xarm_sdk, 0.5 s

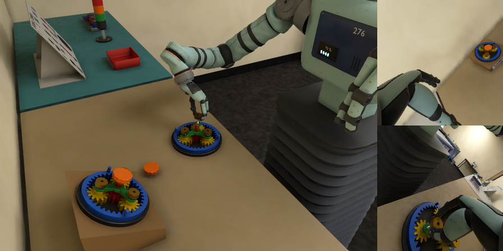R 388 -216 73, 0 1 -100, -26 97 1, 19, tips 13 24 104, 18 56 105, 3 57 104. L 452 332 439, 0 0 -100, -100 0 0, 81, tips 13 10 103, 18 -89 104, 3 -90 105. Base. Camera 765 490 620, -35 -72 -60, -90 44 0
right.set_servo_cartesian([388.0, -216.2, 73.2, 179.7, 0.0, -164.9])
right.set_gripper_position(205)
right.move_thumb(12.7, 24.3, 103.8)
right.move_index(17.7, 55.9, 104.5)
right.move_middle(3.2, 56.6, 104.4)
left.set_servo_cartesian([452.2, 332.3, 439.2, -180.0, -0.1, -90.0])
left.set_gripper_position(850)
left.move_thumb(12.7, 10.3, 103.3)
left.move_index(17.8, -89.0, 104.3)
left.move_middle(3.4, -89.5, 105.3)
base.move(0.0, 0.0, 0.0)

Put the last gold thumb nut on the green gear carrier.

right.set_servo_cartesian([387.1, -218.3, 62.3, 180.4, 0.0, -164.9])
right.set_gripper_position(49)
right.move_thumb(13.4, 32.1, 101.7)
right.move_index(17.3, 49.5, 102.8)
right.move_middle(3.5, 54.9, 104.0)
left.set_servo_cartesian([451.9, 332.3, 439.4, -179.9, -0.2, -90.0])
